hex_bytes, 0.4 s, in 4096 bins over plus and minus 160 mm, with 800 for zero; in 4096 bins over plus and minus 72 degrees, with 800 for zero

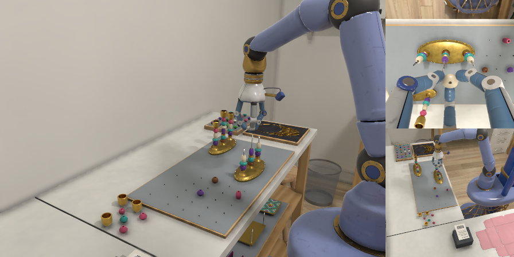R 190 334 972, 0 100 0, -89 0 -46, 21, tips 0 -18 147, 17 10 146, -16 9 146. Base. Camera 1330, 0 33 94, 100 0 0

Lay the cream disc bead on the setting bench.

8DAB157DC7FC806831F48800800800800800800800800800800800800
